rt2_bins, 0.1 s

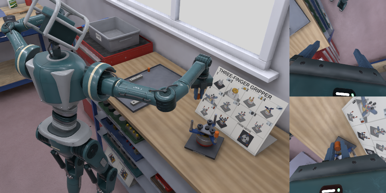R 338 -605 201, 0 1 -100, 63 -77 -1, 18. L 330 249 297, 0 0 -100, -42 91 0, 110. Base. Camera -762 -862 1023, 71 37 -60, 45 -89 -1

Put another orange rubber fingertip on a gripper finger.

0 122 112 129 128 128 128 222 128 128 128 128 128 128 0 128 128 128
